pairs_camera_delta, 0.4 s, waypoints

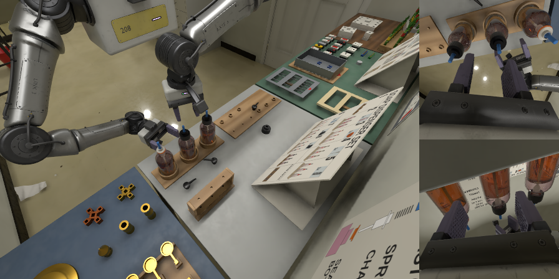R -149 4 694, 85 40 -35, 53 -67 52, 74. L -67 -81 557, 3 63 78, -94 28 -19, 45. Base. Camera 608, -3 -63 -78

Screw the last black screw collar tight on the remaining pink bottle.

R: position x=-46 y=+44 z=-32 rotation rx=-0.1 ry=+0.1 rz=+0.0 | L: position x=+68 y=-33 z=+1 rotation rx=-0.2 ry=-9.1 rz=-11.5 grip=+7 | base forward=+0 left=+0 turn_left=+0.0
